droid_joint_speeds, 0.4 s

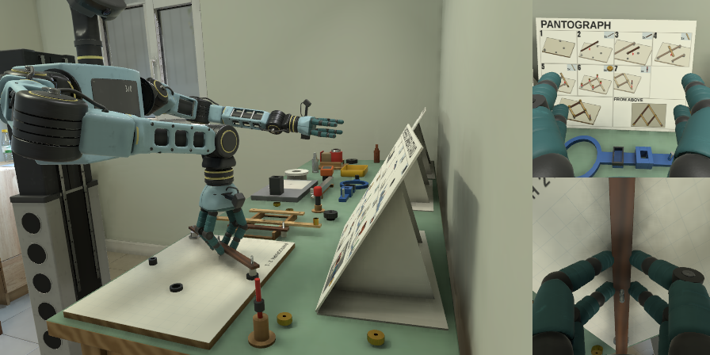R joints 77 47 -93 109 -102 82 17, 429 -164 30, -2 -1 -100, -69 -72 2, 12, tips 19 -13 130, 19 15 131, -19 14 131, -19 -14 131. L joints 27 77 -36 89 -145 -2 -47, 646 464 215, 98 -14 -13, -14 -99 0, 112, tips 19 66 131, 19 -66 131, -19 -66 131, -19 66 131. Torso joints 659. Base. Camera 701 -894 326, -22 95 -20, 98 21 -5

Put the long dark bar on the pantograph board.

[0.01, 0.00, 0.01, 0.01, 0.01, 0.01, 0.02, 1.00, 0.000, 0.000, 0.000, 0.000, 0.000, 0.000, 0.000, 0.000, 0.000, 0.000, 0.000, 0.000, 0.00, 0.00, 0.00, 0.00, 0.00, 0.00, 0.00, 0.00, 0.000, 0.000, 0.000, 0.000, 0.000, 0.000, 0.000, 0.000, 0.000, 0.000, 0.000, 0.000, 0.000, 0.000, 0.000, 0.000]
